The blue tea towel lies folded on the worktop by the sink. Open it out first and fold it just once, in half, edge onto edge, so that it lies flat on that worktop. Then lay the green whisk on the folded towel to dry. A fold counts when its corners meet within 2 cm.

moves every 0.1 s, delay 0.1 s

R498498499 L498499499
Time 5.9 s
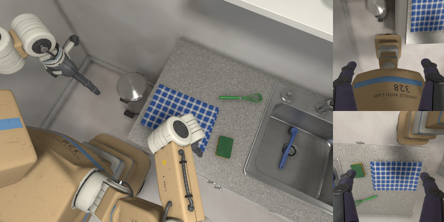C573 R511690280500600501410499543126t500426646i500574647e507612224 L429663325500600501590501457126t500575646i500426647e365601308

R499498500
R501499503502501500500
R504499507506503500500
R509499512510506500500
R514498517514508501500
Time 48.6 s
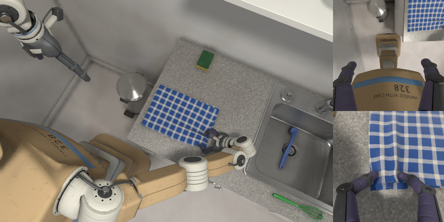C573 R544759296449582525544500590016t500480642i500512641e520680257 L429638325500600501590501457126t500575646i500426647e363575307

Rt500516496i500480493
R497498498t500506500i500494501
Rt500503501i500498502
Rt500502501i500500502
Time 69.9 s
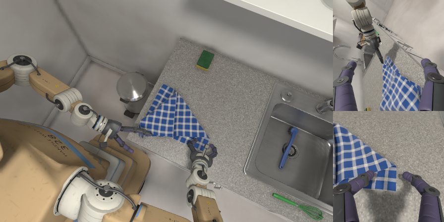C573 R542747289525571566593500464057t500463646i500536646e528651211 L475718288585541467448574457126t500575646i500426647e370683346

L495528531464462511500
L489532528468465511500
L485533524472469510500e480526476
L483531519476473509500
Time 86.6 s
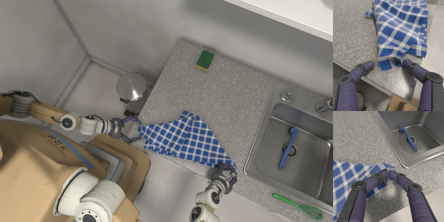C573 R570745262558568546563499422000t500491648i500507648e509665187 L469760307582557504505500400056t500537646i500464646e356707322

L499500500
L499501499
L499501499
L498501499
hold
L498501500
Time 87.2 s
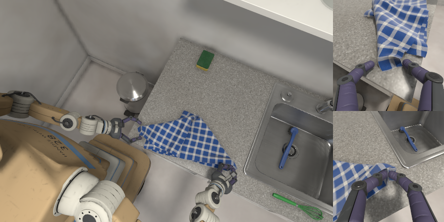C573 R570745262558568546563499422000t500491648i500507648e509665187 L469760307583556504505500400056t500536646i500464646e356707322

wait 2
Lt500495500i500505500
hold
L498500500t500498500i500501500
Lt500486497i500519496
Lt500474491i500536487
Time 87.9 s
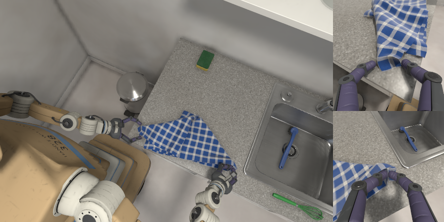C573 R570745262558568546563499422000t500491648i500507648e509665188 L469760307583556504505500400046t500532646i500469646e356707322

Lt500466486i500545478
Lt500472488i500535481
Lt500486496i500516494
L499499499t500492499i500509499
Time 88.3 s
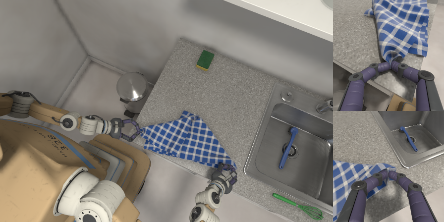C573 R570745262558568546563499422000t500491648i500507648e509665187 L469761307582557504505500400000t500510640i500495638e356707322

L499500499t500496501i500504502
Lt500497501i500502502
L498501500i500500502
Lt500492498i500509497
L499501500t500487495i500517492
L499500500t500481491i500525486
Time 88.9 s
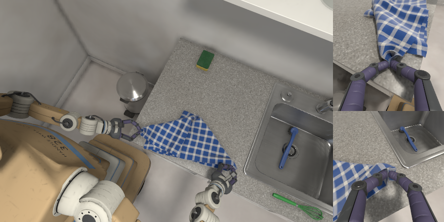C573 R570745262558568546563499422000t500491648i500507648e509665188 L469761307583556504505500400000t500510643i500493643e356707322

Lt500478488i500530481
Lt500475485i500533477
Li500534477
hold
L498499501
hold
Lt500474484
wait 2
L498492498
L497484497
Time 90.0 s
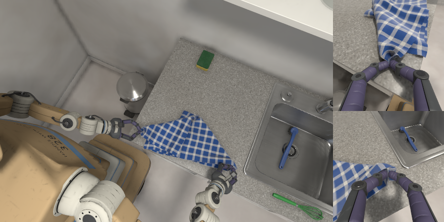C573 R570745262558568546563499422000t500491648i500507648e509665187 L469760307582556504505500400000t500509644i500494643e356707322

L497476494t500476486i500531479
L496473492t500482490i500524486
L497481494t500488494i500516492
L498491497t500490496i500514494
